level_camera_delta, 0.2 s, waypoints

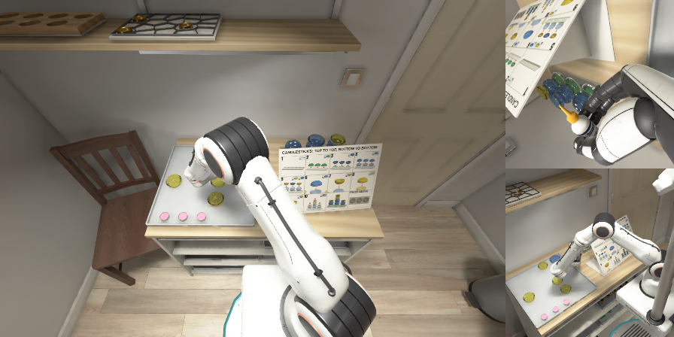R 38 637 621, 66 -26 70, 40 91 -4, 28, tips 21 38 177, 34 85 179, 9 89 177, -15 60 84, -31 58 76. Base. Head 0 50. Camera 828, 0 77 64, 100 0 0

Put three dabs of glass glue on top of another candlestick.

R480501458488498488485t501508499i499494498m500498499r500500500l501500499 B500500500
